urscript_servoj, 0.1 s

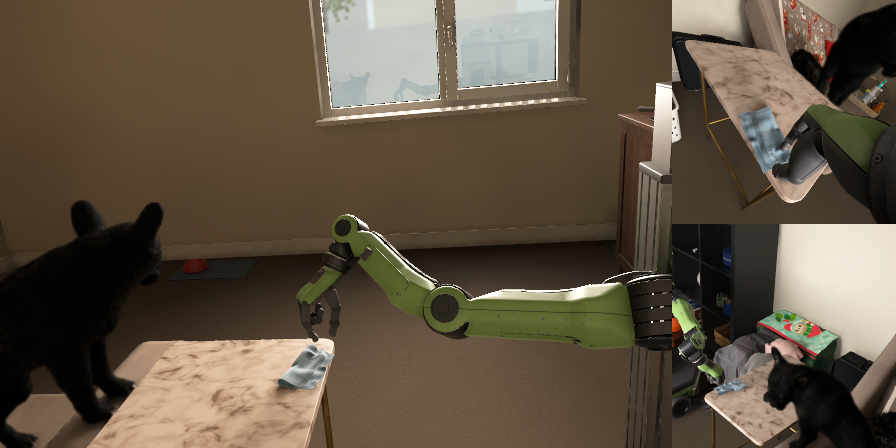R joints 127 109 48 -109 -55, -115 -759 650, 13 8 -99, 50 -86 -1, 12, tips 15 28 124, 15 66 125, 6 43 74, -10 41 66. Torso joints 230. Camera 953 -524 1221, -94 -16 -29, -14 99 -10
servoj([2.2153, 1.8995, 0.8363, -1.9065, -0.9610])
rq_move(224)
set_thumb([0.015, 0.028, 0.124])
set_index([0.015, 0.066, 0.125])
set_middle([0.006, 0.043, 0.074])
set_ring([-0.010, 0.041, 0.066])
set_torso([0.230])

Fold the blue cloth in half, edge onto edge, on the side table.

servoj([2.1699, 1.9085, 0.8138, -1.9200, -0.9610])
rq_move(150)
set_thumb([0.015, 0.007, 0.124])
set_index([0.015, 0.086, 0.125])
set_middle([0.006, 0.044, 0.074])
set_ring([-0.010, 0.040, 0.066])
